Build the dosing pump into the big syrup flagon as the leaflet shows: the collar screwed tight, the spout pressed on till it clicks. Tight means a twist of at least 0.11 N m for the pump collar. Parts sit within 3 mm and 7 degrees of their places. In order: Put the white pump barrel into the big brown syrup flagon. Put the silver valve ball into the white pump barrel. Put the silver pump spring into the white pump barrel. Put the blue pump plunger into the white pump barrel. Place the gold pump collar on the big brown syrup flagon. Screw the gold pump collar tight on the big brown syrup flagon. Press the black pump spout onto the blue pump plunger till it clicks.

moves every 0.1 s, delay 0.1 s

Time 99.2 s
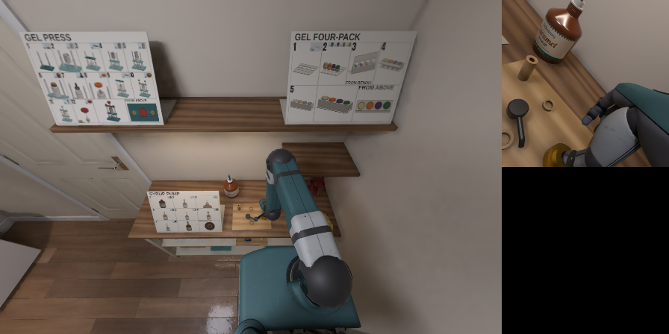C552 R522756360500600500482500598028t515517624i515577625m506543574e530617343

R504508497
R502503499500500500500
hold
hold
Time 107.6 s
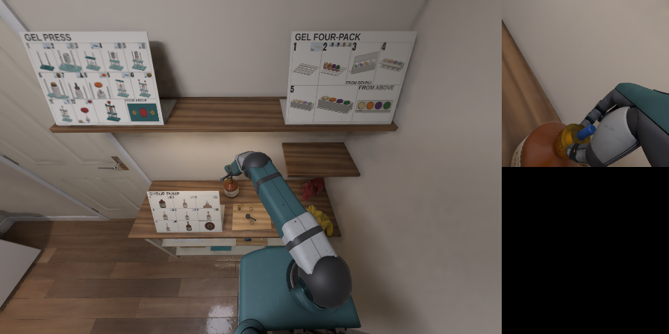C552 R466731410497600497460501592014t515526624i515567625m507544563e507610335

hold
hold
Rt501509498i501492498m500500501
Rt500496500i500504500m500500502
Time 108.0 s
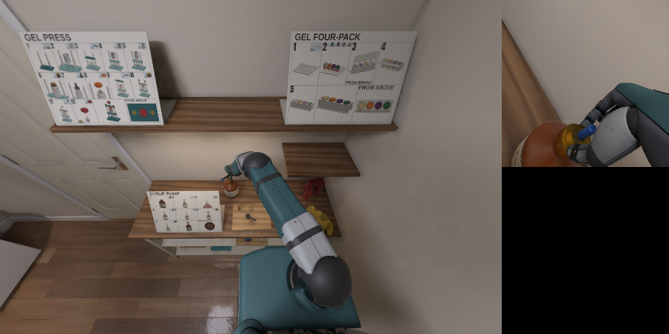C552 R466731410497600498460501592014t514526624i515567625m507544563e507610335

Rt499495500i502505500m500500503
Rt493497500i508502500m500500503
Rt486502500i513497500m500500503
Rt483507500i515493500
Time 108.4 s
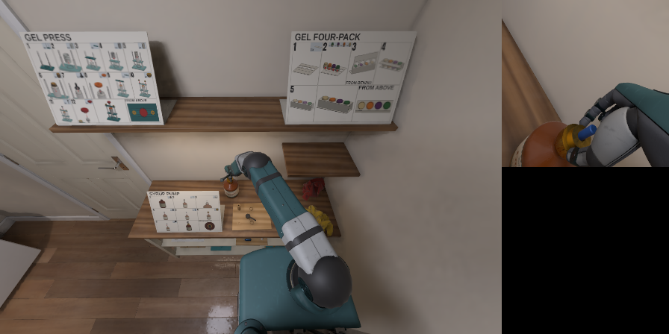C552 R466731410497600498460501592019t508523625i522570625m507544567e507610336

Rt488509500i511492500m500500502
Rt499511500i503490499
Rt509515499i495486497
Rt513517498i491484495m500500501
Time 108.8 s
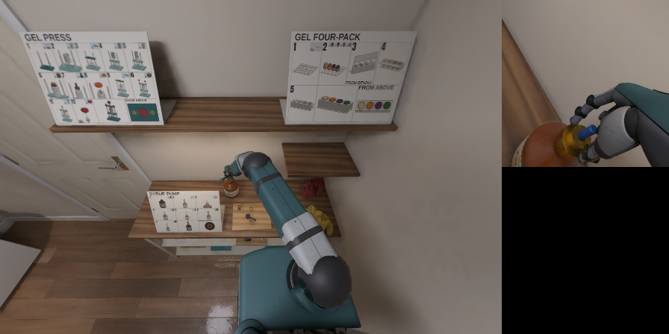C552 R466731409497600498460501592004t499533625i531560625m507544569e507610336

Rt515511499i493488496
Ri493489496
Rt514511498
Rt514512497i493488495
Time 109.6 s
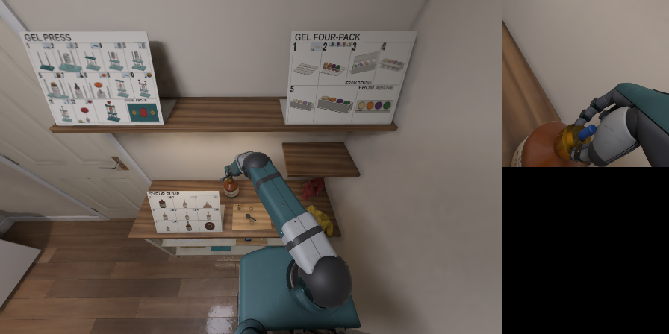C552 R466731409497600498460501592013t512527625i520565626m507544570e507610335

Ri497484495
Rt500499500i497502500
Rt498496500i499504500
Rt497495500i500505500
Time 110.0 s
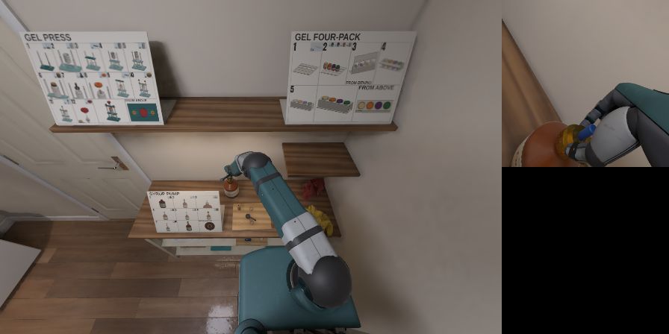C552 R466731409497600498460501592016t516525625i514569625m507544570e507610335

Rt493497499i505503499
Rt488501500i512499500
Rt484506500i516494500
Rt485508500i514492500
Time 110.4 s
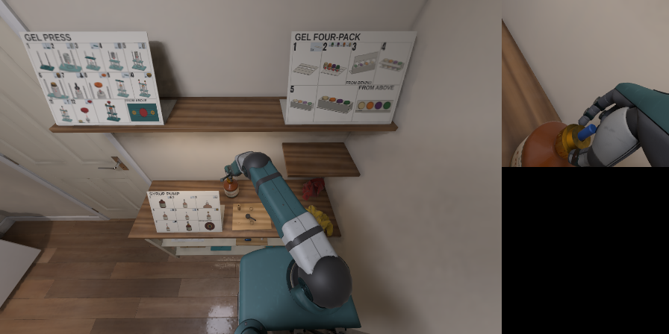C552 R466731410497600498460501592019t507523625i522571625m507544570e507610335

Rt494510499i506490499
Rt505514499i497487498
Rt513517499i492484496
Rt515511500
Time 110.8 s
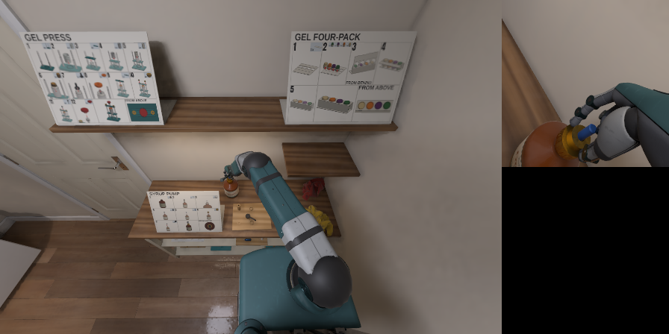C552 R466731409497600498460501592004t498533624i531559625m507544570e507610336

Rt514510499i493489496
R500501501t514511498
Rt514512497i492489495
Ri492489494
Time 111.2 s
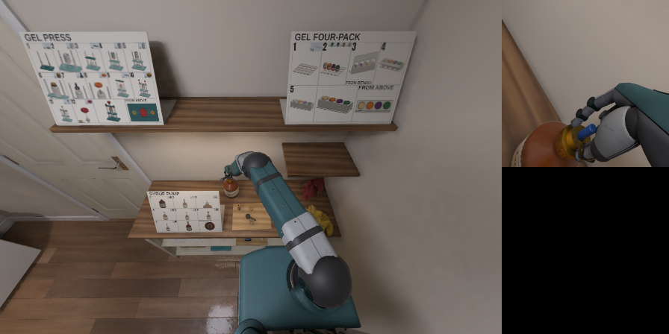C552 R466731410497600498460501592008t503530625i528560625m507544570e507610336

Rt513515495i492488494
R501500500t512517495i493487495
Rt511518494i495486495
Rt509519494
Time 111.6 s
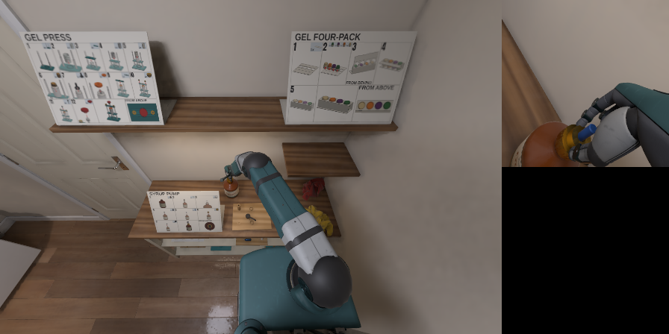C552 R466731410497600498460501592013t513526625i518566625m507544570e507610335

Rt501500499i496501500
Rt499497499i498503500
Rt499496499i499505500
Rt496497500i502503500
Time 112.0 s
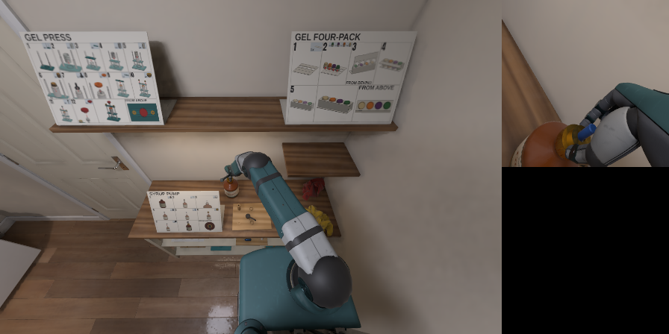C552 R466731410497600498460501592018t515524624i515569625m507544570e507610336

Rt491499500i509501500
R500500500t484504500i514496500
Rt484508500i516493500
Rt490510500i510491500
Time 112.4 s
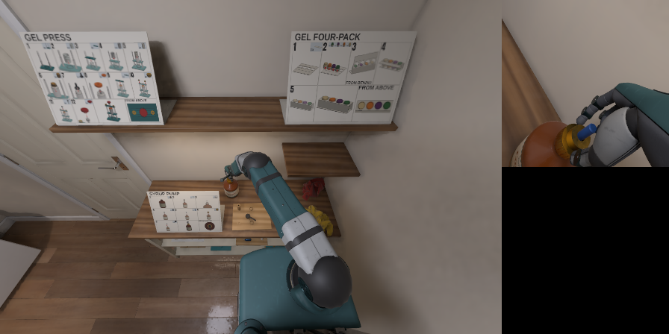C552 R466731410497600498460501592016t501525625i529568625m507544570e507610336

Rt501512500i501489499
Rt510516499i493485496
Rt513516498i491484495
Rt514510499i492489496
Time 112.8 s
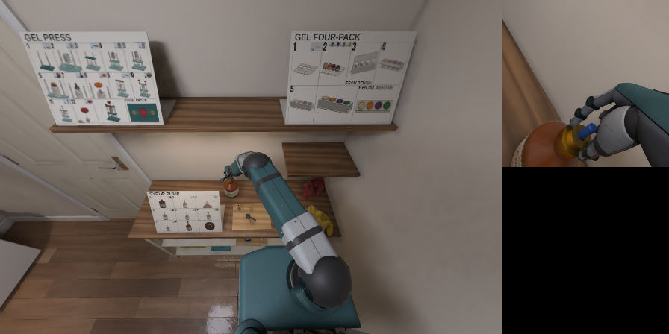C552 R466731409497600498460501592003t499533625i530559625m507544570e507610336

Rt515510499
Rt515510498i493489495
Rt514513497i493488495
Rt514514495i493488494
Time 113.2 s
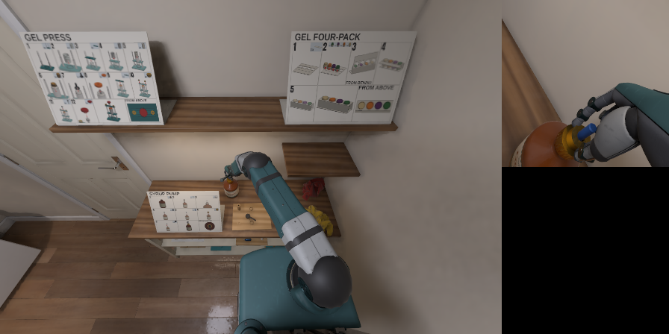C552 R466731410497600498460501592009t505529625i526562626m507544570e507610335

Rt514516495i493487494
Rt512517494i494486494
Rt511518495
Rt509518494i498484495
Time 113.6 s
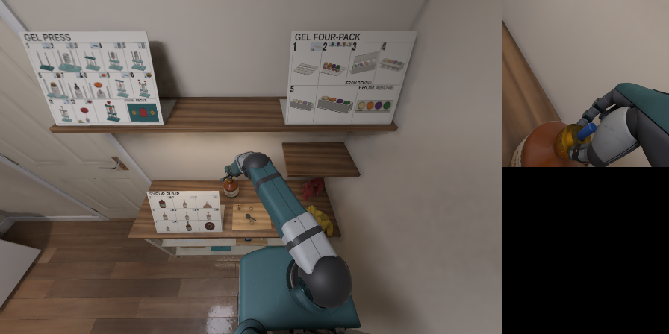C552 R466731409497600498460501592013t512527625i518566625m507544570e507610335

Rt501499499i497502500
Rt500496499i499505500
Rt498496499
R500500500t493498500i506502500
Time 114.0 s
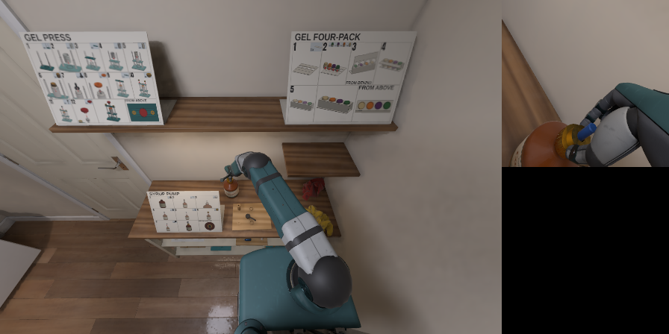C552 R466731410497600498460501592018t515524624i515570625m507544570e507610336

Rt487502500i512498500
Rt483506500i516494500
Rt487509500i513492500
Rt496511500i504490499
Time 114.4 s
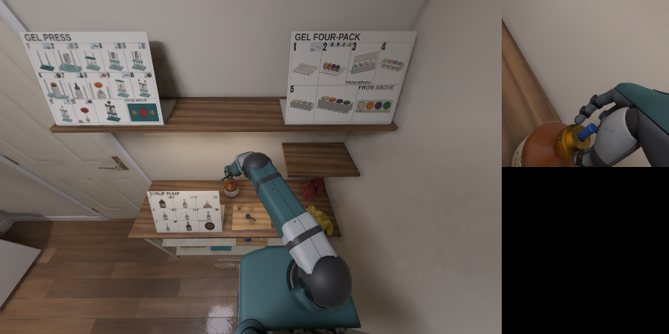C552 R466731410497600498460501592013t498527625i531566625m507544570e507610336

Rt507514499i496486497
Rt513517498i491484495
Rt515511499i493488496
Ri493489496
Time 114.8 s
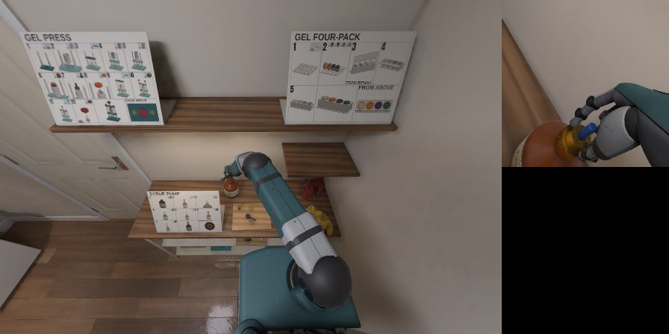C552 R466731410497600498460501592003t499533624i530559624m507544570e507611336

Rt514511499i493489496
Rt514512497i492489495
Rt514514496
Rt514515495i493488495
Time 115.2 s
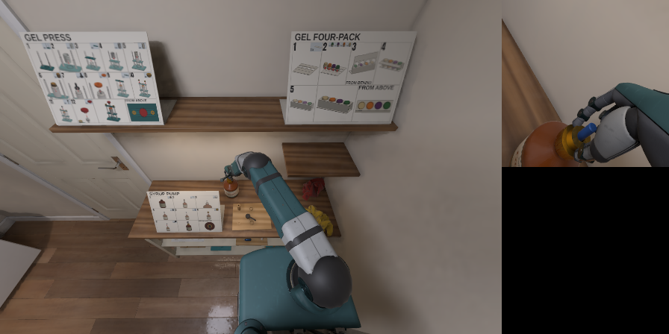C552 R466731410497600498460501592010t505528625i525563625m507544570e507611336

Rt513516495i494486495
Rt512517495i494485495
Rt510518494
Rt503500499i496502500
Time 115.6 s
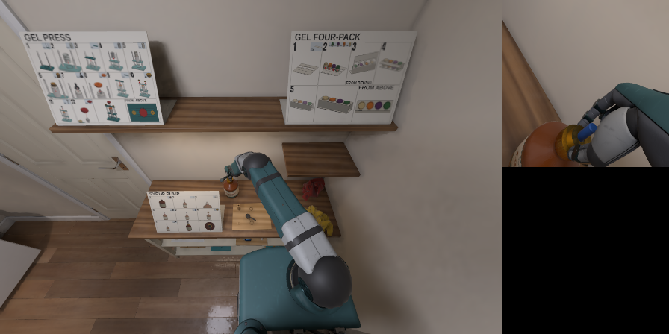C552 R466731410497600498460501592014t514526625i516566625m507544570e507611335

Rt501497499i499504500
Rt499496500i500505500
Rt496498500i504503500
Rt489500500i510500500
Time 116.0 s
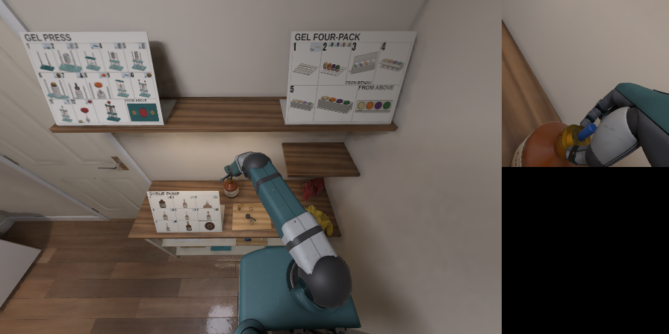C552 R466731410497600498460501592020t515523625i516571625m507544570e507611336

Rt484505500i515495500
Rt484508500i515492500
Rt492510499i508491499
Rt503513499i499488498
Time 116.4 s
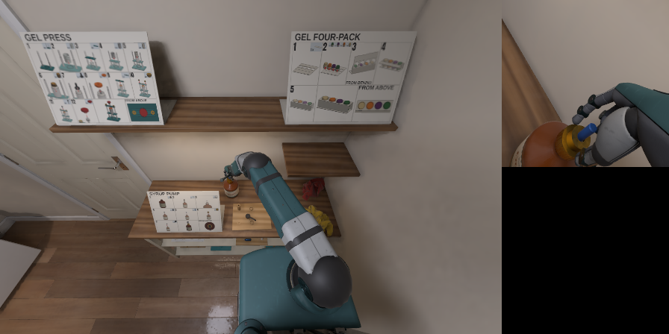C552 R466731410497600498460501592010t497529625i533564625m507544570e507611336

Rt511516499i492485496
Rt513516498i491485495
R500500500t514511499i493489496
Rt514510499i493489496
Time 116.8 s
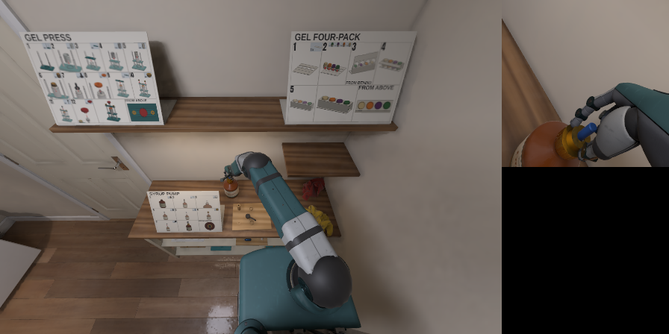C552 R466731410497600498460501592004t500533625i529560625m507544570e507611336

Rt515511498i493489495
Rt515512497i492488495
Rt515514496
Rt514515495i493486494
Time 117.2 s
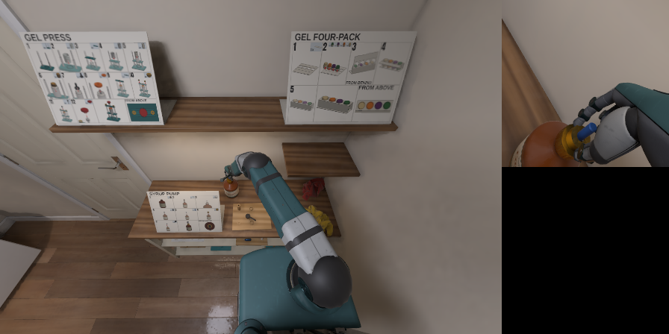C552 R466731410497600498460501592010t505529625i524564626m507544570e507611336

Rt513517494
Ri496485494
Rt509518495i498484495
Rt502498500i498502500
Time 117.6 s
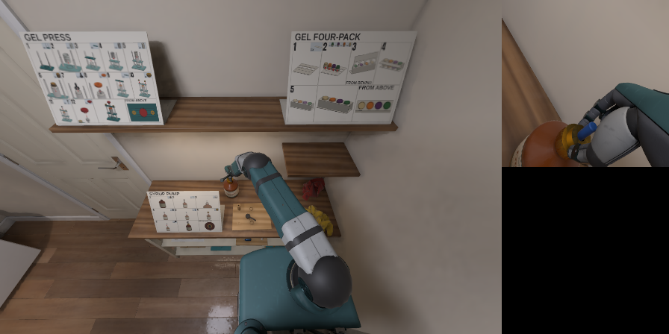C552 R466732409497600498460501592014t515527625i516567625m507544570e507611335

Rt500495500i499505500
Rt497495500i502504500
R500500500t491498500i507502500
Rt485503500i513497500
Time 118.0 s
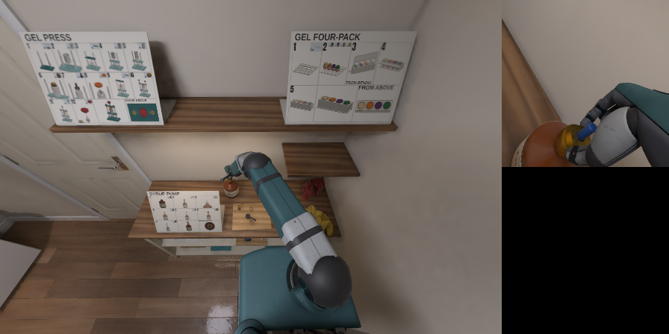C552 R466731410497600498460501592020t512522625i517571625m507544570e507611336

Rt484508500i516493500
Rt489509499i511491499
Rt499512500i503490499
Rt508515499i494486497
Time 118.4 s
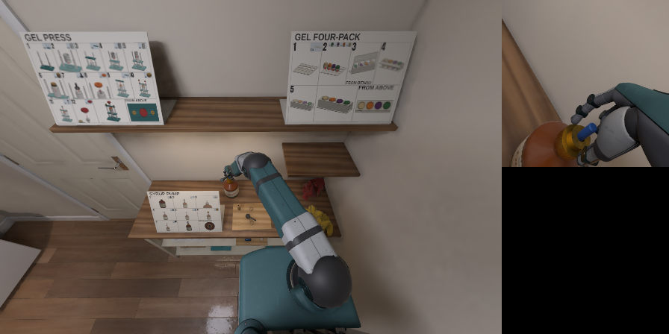C552 R466731410497600498460501592007t497531625i532562625m507544570e507611336

Rt513516498i491484495
Rt515511499i493488496
Ri493489496
Rt515511498
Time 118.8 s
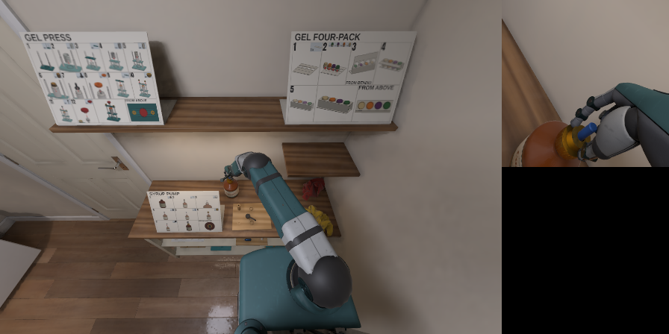C552 R466731410497600498460501592005t500532625i529560625m507544570e507611336

Rt515512497i493489495
Rt515514496i493488495
Rt515515495i493487494
Ri493486495
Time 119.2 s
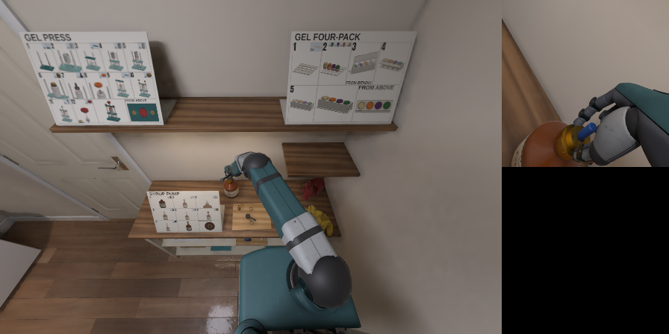C552 R466731410497600498460501592011t506528625i524564625m507544570e507611335

Rt512518495
Ri497484495
Rt502500499i497502500
Rt500496499i498505500
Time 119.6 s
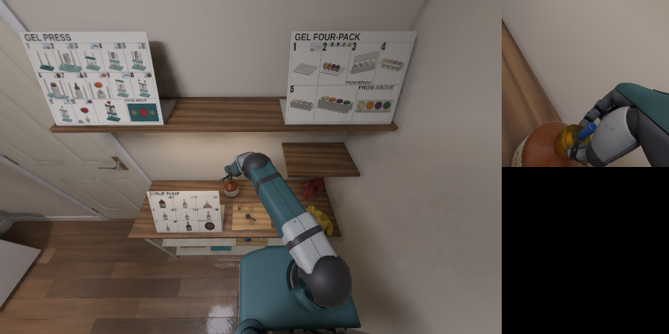C552 R466732410497600498460501592014t515526625i515567625m507544570e507611335

Rt499496499i500505500
Rt495497500i505503500
Rt488501500i511499500
Rt483506500i515494500
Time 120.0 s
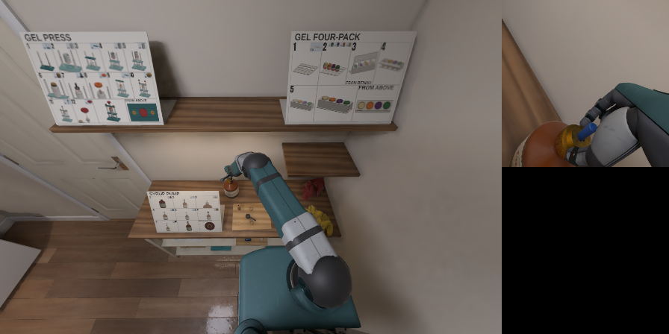C552 R466731410497600498460501592020t510522625i520571626m507544570e507611336

Rt485509500i514492500
Rt494510500i506490499
Rt505514499i497487497
Rt512517498i491484495
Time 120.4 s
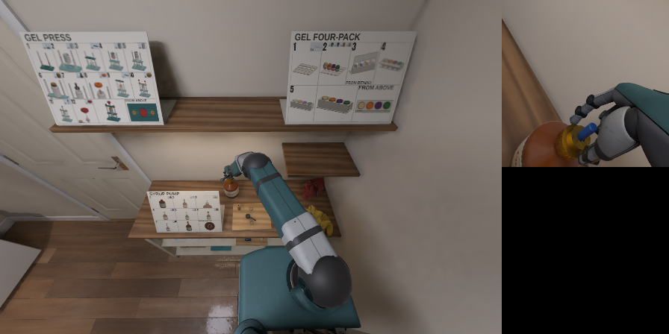C552 R466731410497600498460501592007t497531625i532562625m507544570e507611336

Rt515511499
hold
Rt515510499i494489496
Rt514512497i493489495
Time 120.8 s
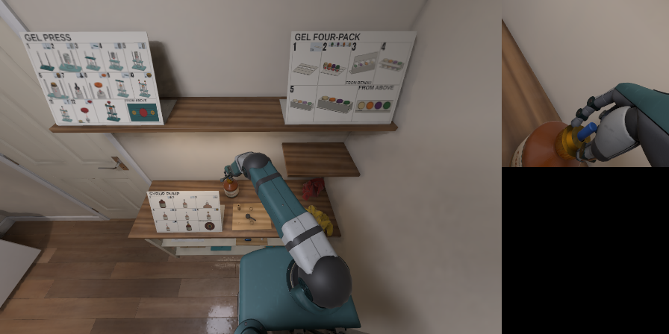C552 R466731410497600498460501592006t502531625i528560625m507544570e507611336

Rt514514496i493488495
Rt514515495i493488494
Rt513516495i494487495
Rt512517495i494486495
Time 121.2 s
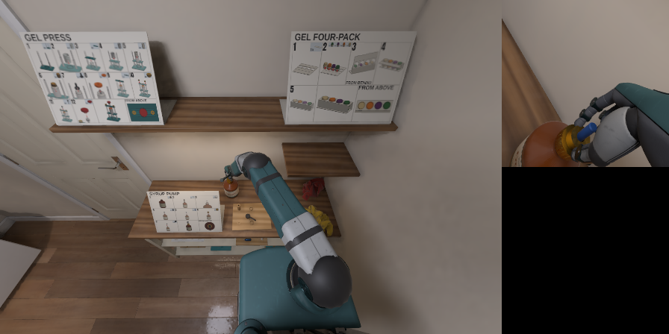C552 R466731410497600498460501592012t510527625i522565625m507544570e507611335

hold
Rt503500499i496501500
Rt500497499i498503500
Rt499496499i499505500
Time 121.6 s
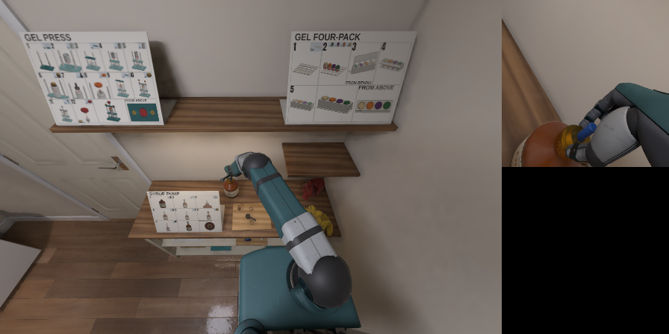C552 R466731410497600498460501592015t515525625i516567625m507544570e507611335

R501501500t497497500i502504500
Rt491500500i509501500
Rt485504500i514496500
Rt483508500i515492500
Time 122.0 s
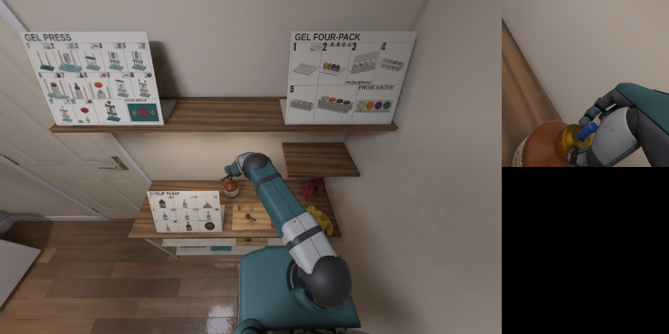C552 R466732410497600498460501592019t507523625i523570626m507544570e507611336

Rt489509500i509491499
Rt501512499i501489498
Rt510516499i493485496
Rt513516498i491484495
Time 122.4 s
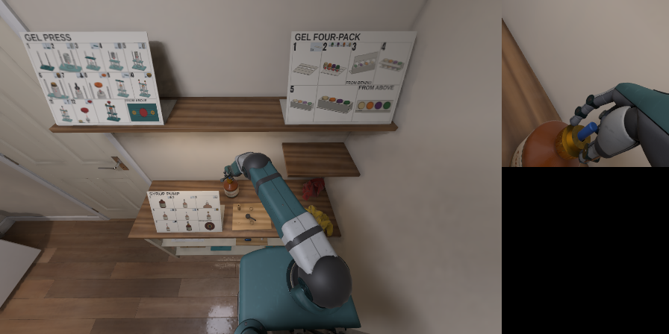C552 R466732410497600498460501592004t498533624i531560624m507544570e507611336

Rt515510500i493488497
Rt515510499i493489496
Rt515511498
Rt514513497i492488495
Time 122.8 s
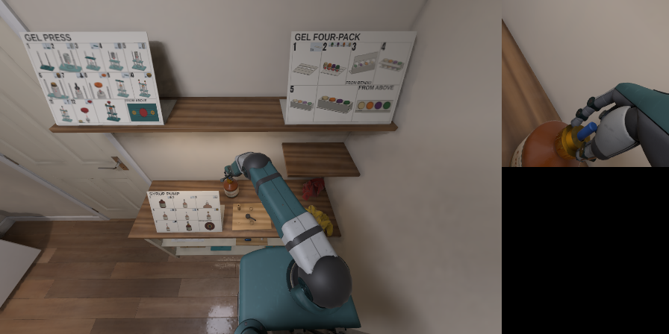C552 R466732410497600498460501592008t503530626i527562626m507544570e507611336

Rt514514495i493487494
Rt514516495i493487494
Ri494486494
Rt511518495
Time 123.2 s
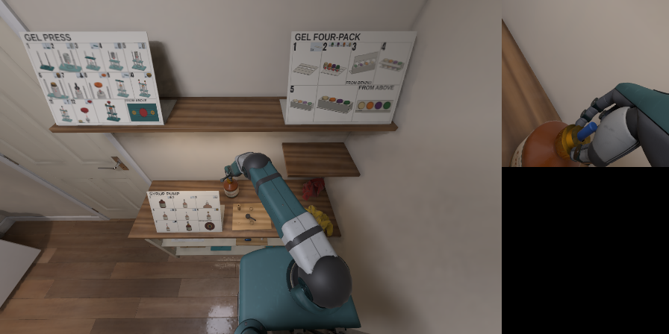C552 R466732410497600498460501592013t512526625i519566625m507544570e507611335

Rt509519494i498484495
Rt501499499i498502500
Rt499496499i499505500
Rt497496499i501505500
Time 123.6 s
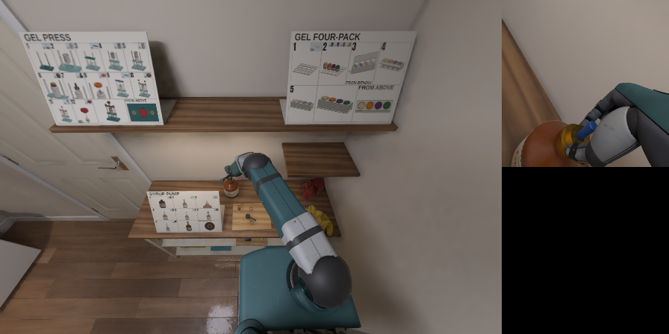C552 R466732410497600498460501592017t516525625i515569625m507544570e507611335

Rt493498500i506502500
Rt487502500i513498500
Rt483506500i515493500
Rt487509500i513491500
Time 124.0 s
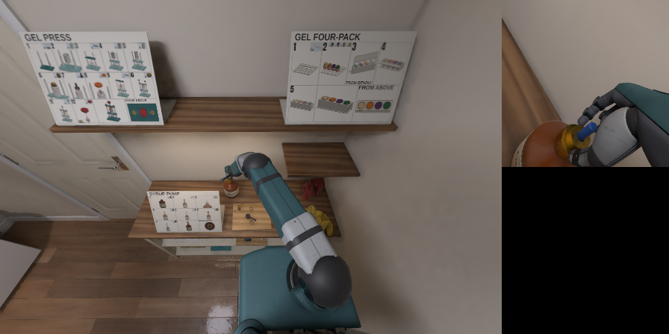C552 R466732410497600498460501592019t506523625i524570625m507544570e507611336

Rt496511500i504490499
Rt507515499i496487497
Rt513517498i491484495
R500500500t515511499i493488496
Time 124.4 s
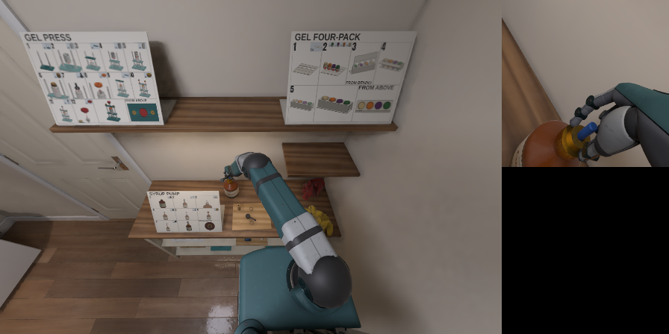C552 R466732410497600498460501592003t499533625i531559624m507544570e507611336

Ri493489496
Rt515510499i493489496
Rt514512497i492489495
Rt514514496
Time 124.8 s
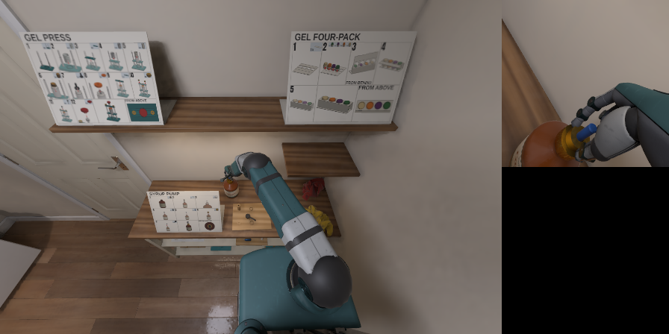C552 R466732410497600498460501592009t503529625i527562625m507544570e507611336

Rt514515495i493488495
Rt514516495i494486495
Ri495485495
Rt511518494i497484495
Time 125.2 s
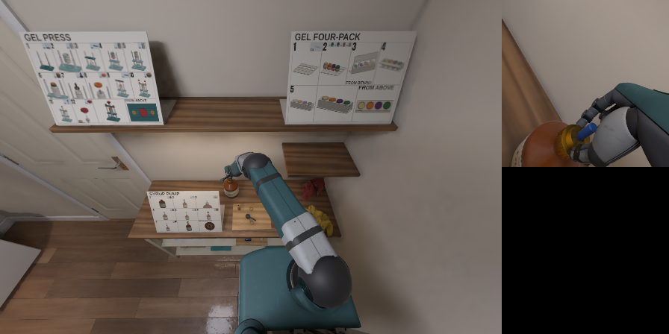C552 R466732410497600498460501592013t512526625i518566625m507544570e507611335

Rt503500499i497501500
Rt501497499i498504500
Rt499496500i499505500
Rt496497500i504503500
